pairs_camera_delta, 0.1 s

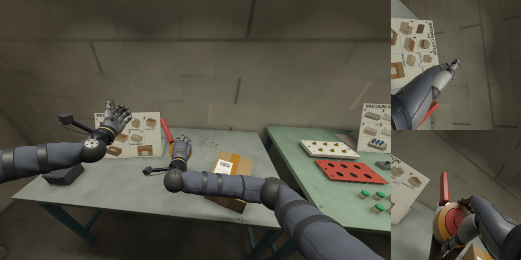R -75 97 638, -2 20 98, 7 -98 20, 96, tips 16 -17 121, 22 103 125, 4 101 126, -12 99 122, -28 98 106. L -270 -101 538, 56 -72 40, 66 9 -75, 0, tips 64 -96 80, 23 -80 105, 5 -84 111, -13 -78 106, -31 -68 91. Base. Head -3 34. Camera 1436, 0 -83 -56

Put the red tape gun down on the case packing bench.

R: position x=-5 y=+18 z=+9 rotation rx=-8.0 ry=+1.8 rz=+3.0 grip=-7 thumb thumb_x=-4 thumb_y=+26 thumb_z=+4 index index_x=-2 index_y=-27 index_z=+4 middle middle_x=+1 middle_y=-19 middle_z=-1 ring ring_x=+1 ring_y=-6 ring_z=+1 little little_x=+0 little_y=+0 little_z=+0 | L: position x=+0 y=+0 z=-1 thumb thumb_x=-1 thumb_y=+0 thumb_z=+0 index index_x=+0 index_y=+0 index_z=+0 middle middle_x=+0 middle_y=+0 middle_z=+1 ring ring_x=+0 ring_y=+0 ring_z=+0 little little_x=-1 little_y=+0 little_z=+0 | base forward=+0 left=+0 turn_left=+0.0
